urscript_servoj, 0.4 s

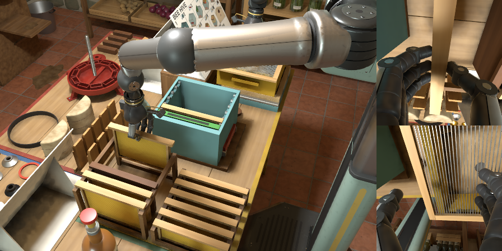R joints 94 73 -123 117 -55 -4 -136, 396 -344 244, 2 18 -98, -9 -98 -18, 110, tips 0 -65 145, 23 63 147, 0 63 147, -23 63 147. L joints 88 28 -122 71 -56 11 47, 611 229 215, 1 -6 -100, 0 100 -6, 17, tips 0 18 145, 23 -17 147, 0 -17 146, -23 -17 147. Torso joints 936. Base. Camera 135 979 1084, 27 -67 -69, -93 -37 -1
servoj([1.6369, 1.2797, -2.1484, 2.0335, -0.9621, -0.0784, -2.3703]) # right
rq_move(33) # right
set_thumb([0.000, -0.065, 0.145]) # right
set_index([0.023, 0.063, 0.147]) # right
set_middle([0.000, 0.063, 0.147]) # right
set_ring([-0.023, 0.063, 0.147]) # right
servoj([1.5441, 0.4832, -2.1250, 1.2393, -0.9719, 0.1856, 0.8172]) # left
rq_move(221) # left
set_thumb([0.000, 0.018, 0.145]) # left
set_index([0.023, -0.017, 0.147]) # left
set_middle([0.000, -0.017, 0.146]) # left
set_ring([-0.023, -0.017, 0.147]) # left
set_torso([0.936])
set_base([0.000, 0.000, 0.0000])

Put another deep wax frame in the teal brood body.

servoj([1.6347, 1.2779, -2.1495, 2.0311, -0.9592, -0.0791, -2.3712]) # right
servoj([1.7499, 0.5463, -2.0877, 1.4053, -1.1260, 0.2525, 0.8776]) # left
rq_move(251) # left
set_thumb([0.000, -0.001, 0.137]) # left
set_index([0.023, -0.007, 0.143]) # left
set_middle([0.000, -0.008, 0.143]) # left
set_ring([-0.023, -0.007, 0.143]) # left
set_torso([0.937])
set_base([0.000, 0.000, 0.0001])
